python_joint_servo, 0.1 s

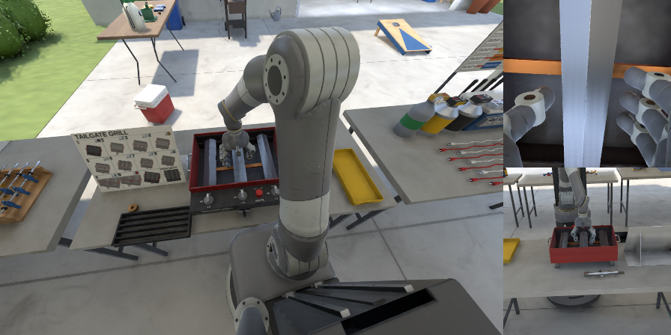R joints 3 19 13 117 -20 53 -82, 518 70 128, 0 -1 -100, 13 99 -1, 77, tips 0 -51 176, 30 50 178, 0 50 178, -30 50 178. Torso joints 655. Base. Head -15 55. Camera 10 138 774, 55 -15 -82, -26 -97 0
arm.servo_j([0.045, 0.328, 0.230, 2.038, -0.356, 0.924, -1.432])
arm.gripper.move(0.077)
arm.move_thumb(0.000, -0.051, 0.176)
arm.move_index(0.030, 0.050, 0.178)
arm.move_middle(0.000, 0.050, 0.178)
arm.move_ring(-0.030, 0.050, 0.178)
torso.move(0.655)
base.move(0.000, 0.000, 0.000)
head.move(-0.263, 0.960)

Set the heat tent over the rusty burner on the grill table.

arm.servo_j([0.046, 0.333, 0.229, 2.042, -0.355, 0.912, -1.429])
arm.move_index(0.030, 0.049, 0.178)
head.move(-0.265, 0.959)
